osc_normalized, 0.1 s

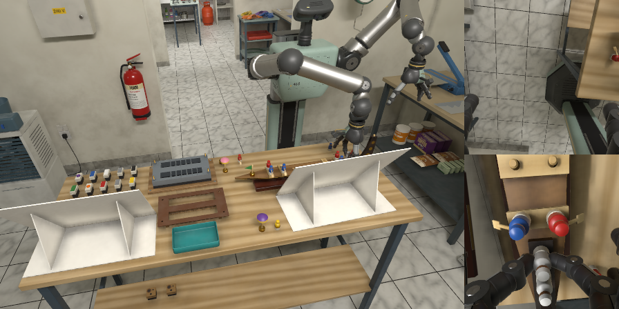R 531 42 96, -4 0 -100, -100 2 4, 11, tips 0 -15 144, 23 78 145, 0 14 146, -23 78 145. L 418 344 266, 0 0 -100, 0 -100 0, 126, tips 0 76 145, 23 -102 129, 0 -74 147, -23 -102 129. Base. Camera 1442 -633 850, -80 15 -58, 20 98 -3

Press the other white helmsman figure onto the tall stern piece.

[0.000, -0.002, -0.003, 0.000, 0.000, 0.000, 1.00, 0.000, 0.000, 0.000, 0.000, 0.000, 0.000, 0.000, 0.000, 0.000, 0.000, 0.000, 0.000, 0.000, 0.000, 0.000, 0.000, 0.000, 0.000, -1.00, 0.000, 0.000, 0.000, 0.000, 0.000, 0.000, 0.000, 0.000, 0.000, 0.000, 0.000, 0.000, 0.000, 0.000, 0.000]
